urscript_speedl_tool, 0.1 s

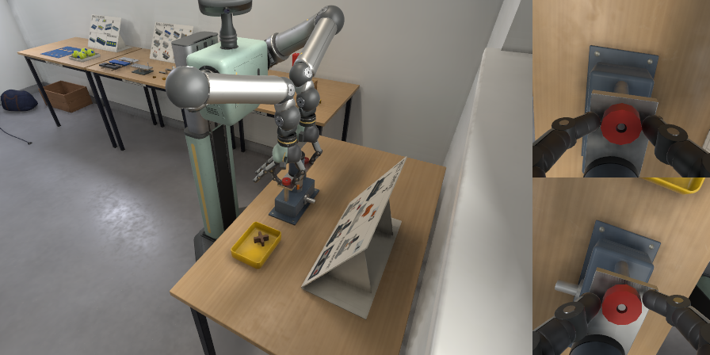R 50 663 859, 0 100 0, -99 0 12, 33, tips 0 -26 145, 23 102 129, 0 25 147, -23 101 130. L 124 663 986, 0 100 0, 89 0 -45, 33, tips 0 26 145, 23 -100 131, 0 -25 147, -23 -102 129. Base. Camera 1625, -2 60 80, 100 3 0

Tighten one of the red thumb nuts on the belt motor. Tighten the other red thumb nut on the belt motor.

speedl(in_tool([0.000, 0.000, 0.000, 0.00, 0.00, 0.00]), a=5) # right
rq_move(190) # right
set_thumb([0.000, 0.000, 0.000]) # right
set_index([0.000, 0.000, 0.000]) # right
set_middle([0.000, 0.000, 0.000]) # right
set_ring([0.000, 0.000, 0.000]) # right
speedl(in_tool([0.000, 0.000, 0.000, 0.00, 0.00, 0.00]), a=5) # left
rq_move(189) # left
set_thumb([0.000, 0.000, 0.000]) # left
set_index([0.000, 0.000, 0.000]) # left
set_middle([0.000, 0.000, 0.000]) # left
set_ring([0.000, 0.000, 0.000]) # left
set_base([0.000, 0.000, 0.00])
